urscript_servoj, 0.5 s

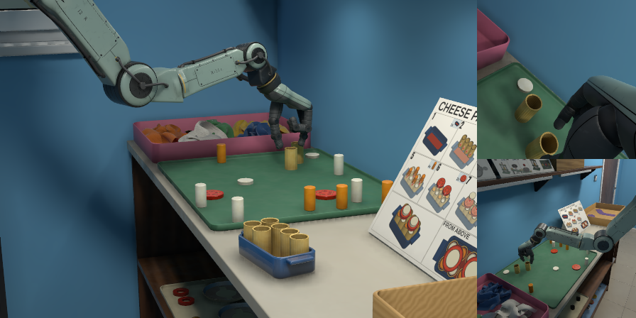R joints 6 30 72 -9 -66 14, 774 -89 81, -1 0 -100, 94 -34 0, 27, tips 19 25 149, 19 88 150, 8 52 89, -13 48 79. Torso joints 755. Base. Camera -686 -1455 501, 66 71 -23, 73 -68 -2
servoj([0.1124, 0.5208, 1.2629, -0.1566, -1.1601, 0.2497])
rq_move(196)
set_thumb([0.019, 0.025, 0.149])
set_index([0.019, 0.088, 0.150])
set_middle([0.008, 0.052, 0.089])
set_ring([-0.013, 0.048, 0.079])
set_torso([0.755])
set_base([0.000, 0.000, 0.0000])

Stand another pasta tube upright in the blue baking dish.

servoj([0.1141, 0.5145, 1.2230, -0.1592, -1.1124, 0.2564])
rq_move(192)
set_thumb([0.019, 0.023, 0.149])
set_index([0.019, 0.089, 0.150])
